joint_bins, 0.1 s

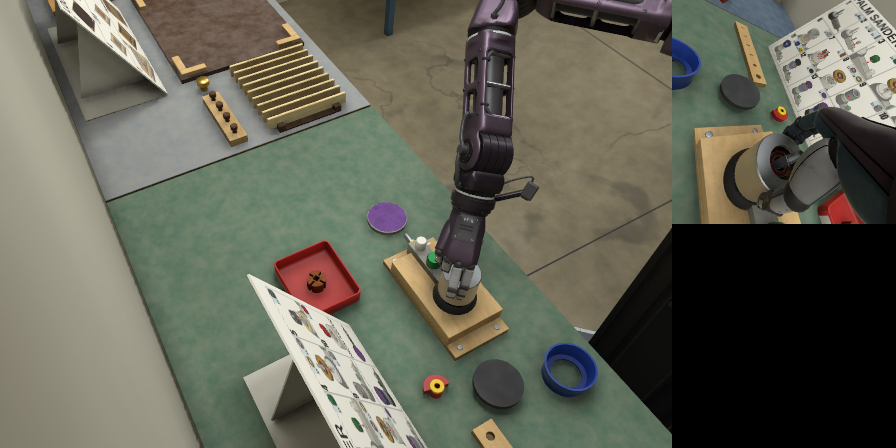R joints 95 61 -129 114 55 -24 32, 446 -190 100, -1 -1 -100, 75 66 -2, 56, tips 11 6 104, 20 75 106, 5 74 105, -8 34 48, -18 34 43. Torso joints 802. Base. Camera 871 156 861, -31 -55 -78, -87 49 0

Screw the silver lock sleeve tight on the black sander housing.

118 125 141 138 108 92 177 128 128 127 128 128 128 128 128 128 128 128 128 128 128 128 128 125 128 128 128
